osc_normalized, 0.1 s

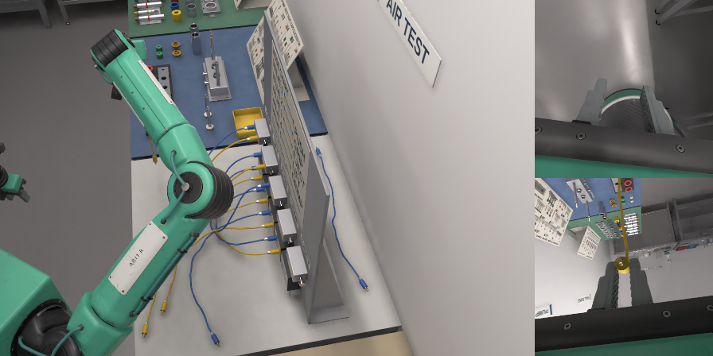R 679 51 600, 65 50 -58, -61 80 1, 14. L 395 348 162, 25 8 -96, 34 -94 1, 40. Base. Camera -95 -759 1355, 58 31 -76, 47 -88 0

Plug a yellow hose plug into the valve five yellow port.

[0.000, 0.000, 0.000, 0.000, 0.000, 0.000, 1.00, 0.000, 0.000, 0.000, 0.000, 0.000, 0.000, 0.28, 0.000, 0.000, 0.000]
